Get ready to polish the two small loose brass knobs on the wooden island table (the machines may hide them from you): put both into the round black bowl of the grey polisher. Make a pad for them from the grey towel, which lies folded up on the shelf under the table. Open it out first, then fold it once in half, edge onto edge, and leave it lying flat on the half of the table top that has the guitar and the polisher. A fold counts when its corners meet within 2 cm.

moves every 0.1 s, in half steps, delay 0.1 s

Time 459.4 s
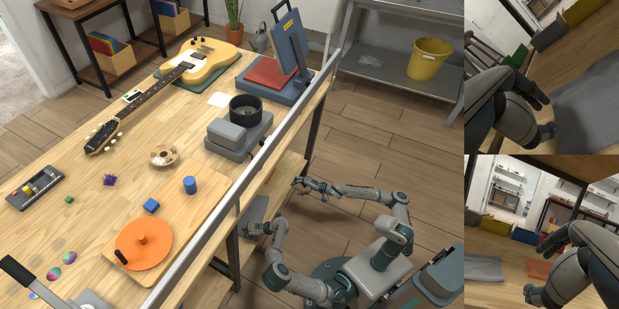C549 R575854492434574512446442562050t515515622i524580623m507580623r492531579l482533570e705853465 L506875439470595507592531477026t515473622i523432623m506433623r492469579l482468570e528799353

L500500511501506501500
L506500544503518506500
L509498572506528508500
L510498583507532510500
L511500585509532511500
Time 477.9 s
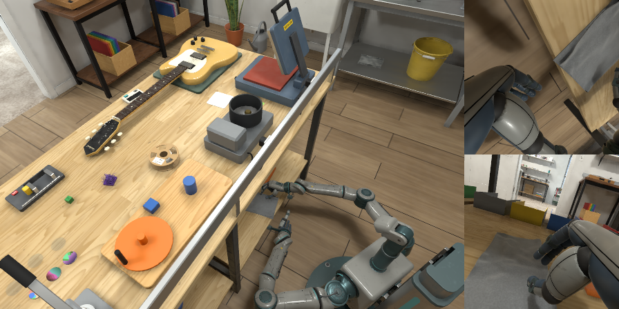C549 R531877497441580487430458557025t515527622i524567623m506568623r491531578l482532570e660849469 L558880465539495592514402489080t515500622i521404621m504405623r487404620l472405602e517836340

R478514491 L489522517t500488500i500511501m500513500r500512500l501506503
R480514489 L489522517t500489500i500510501m500512500r500512500l501507503
R480514489 L491522519t500492500i500516501m500512500r500511500l500510503
R483514492e481512491 L492522517t500494500i500515500m500512500r500512500l500511503
R489508495e487510493 L495514509t500495500m500505500r500511500l500510502
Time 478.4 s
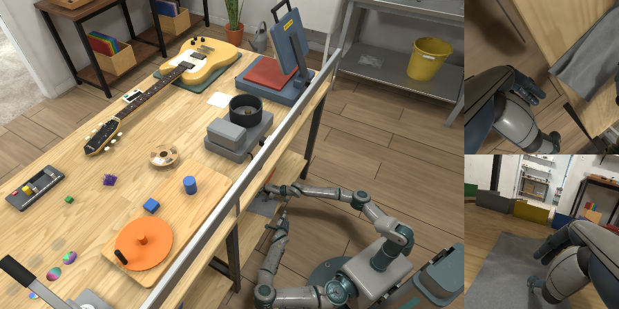C549 R525881494442580487429458557025t515527622i524567623m506568623r491531578l482532570e655851466 L555887470539495592513402489046t515486622i521425623m504425623r487422620l472418606e517837345

R496502499 Lt500495500i500505500m500505500r500505500l500509502
L500500500t500494500r500504500l500503501
Lt500492500r500502500l500504500
Lt501494498i499506499m500503499
Lt500496500i500501500m499500500
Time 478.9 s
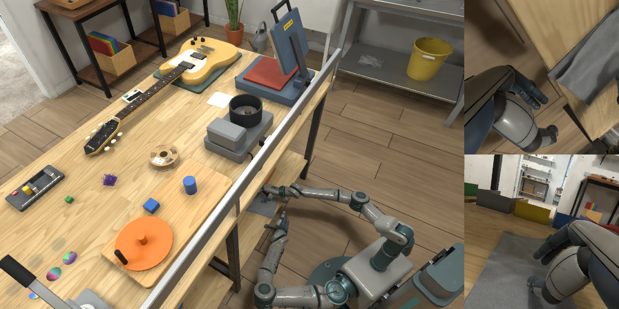C549 R524881494441580487430458557025t515527622i524567623m506568623r491531578l482532570e654852466 L555887470539495592514402489032t515477622i521430623m504430623r487429620l472426608e517837346

R500504500 L496498504i500499500
R500512500 L487498507
R500520500 L482498510l501501500
R500520500 L481500512
R500514500 L486498509
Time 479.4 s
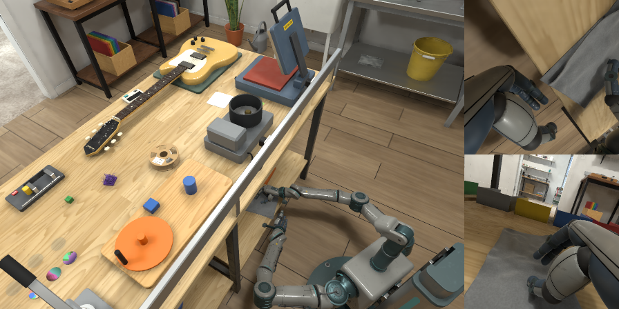C549 R525884494441580487430458557025t515527622i524567623m506568623r491531578l482532570e654853466 L552887472539495592514402489030t515475622i521430623m504430623r487430620l473428607e517836347

R500508500 L493498504
hold
L500502500
hold
L500504500
L500508500
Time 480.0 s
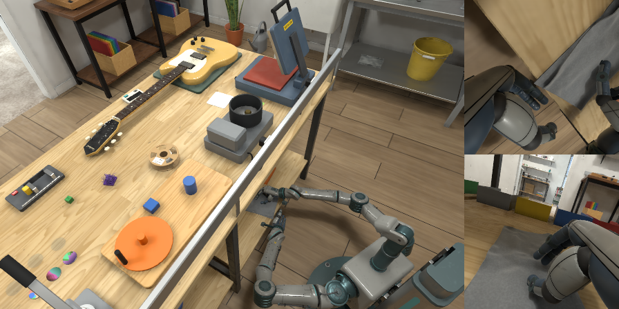C549 R525885494441580487430458557024t515528622i524567623m506568623r491531578l482532570e654853466 L551887473539495592514402489030t515475622i521430623m504430623r487430620l473429607e517834348

R503504500 L501508501e500496506
R511504497 L503504503e500492506
R517502494 L503500506e500490508
R518502492t499497501 L504500507e500494508
R518500492t498496501 L504500507e500492508
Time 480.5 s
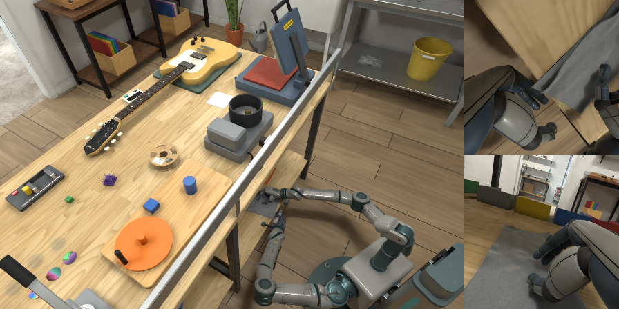C549 R527885493441580487430458557023t516530621i524567623m506568623r491531578l482532570e656854466 L552888473539495592513402489030t515475622i521430623m504430623r487430620l473429607e517834349

R517502494t498496501 L503502506e500494506
R518500495t498495501 L503498506e500494506
R520500494t498494501 L503498506e502492510
R518502492 L503496506e502488510
R518504492 L503494506e502488507
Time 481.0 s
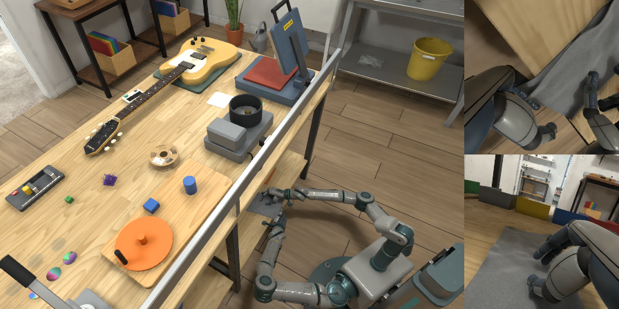C549 R533885491441580487430458557024t515529622i524567623m506568623r491531578l482532570e663855468 L553887475539495592514402489030t515475622i521430623m504430623r487430620l473429607e517831352

R518502492t498495501 L503492506e502490507
R520502494t498495501 L503494506e502494507
R518502495t498494501 L504494507e502496510
R518502495 L504498507
R514502494
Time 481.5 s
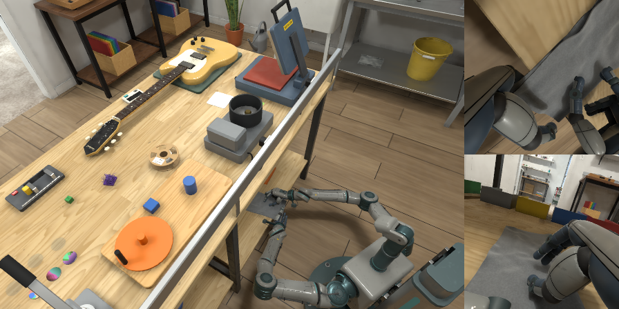C549 R537885490441580487430458557024t515528622i524567623m506568623r491531578l482532570e668856469 L554886477539495592514402489030t515475622i521430623m504430623r487430620l473429607e518829354

hold
hold
hold
R500504500 L506502500499488499500
R501504499 L506502500497478497500t500498500i500501500r500504500l499503500
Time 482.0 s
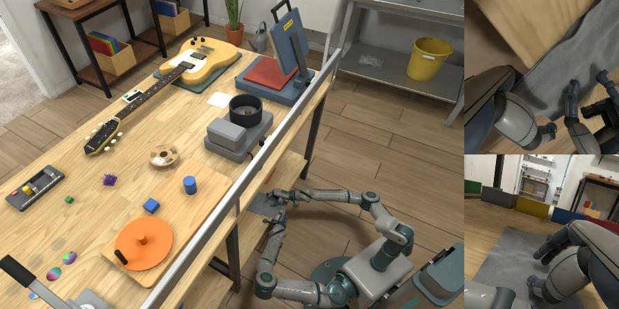C549 R539885489441580487430458557025t515528622i524567623m506568623r491531578l482532570e670856469 L554886477536496593514401490030t515475622i521430623m504430623r487430620l473429607e517832354

R504504498 L503502500499474499500t500494499i500503500m501501500r500506500l499505500
L504500501499474499500t500496500i500505500m500504500r500504500l500503500
L504504501499474499500m500505500
R501504499 L504506501500478497500t500496500i500506499m500505500r500504500l500504500
L503508500500488497500t500496500m500505500
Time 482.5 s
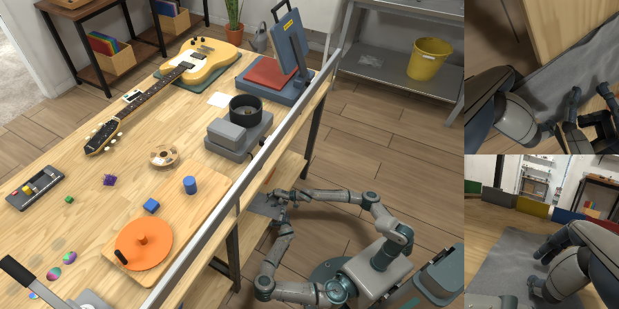C549 R539885489441580487430458557025t515528622i524567623m506568623r491531578l482532570e670856469 L554886477515496599514401494021t515470622i521435623m504434623r487435620l473432607e517839355

L500508500t500495500i500504499m500505500r500505500l500504500
Rt498494502 L500508500500498500500t500496500i500501500m500505500l500503500
L500506500
hold
R500504500 L500502500i500501500
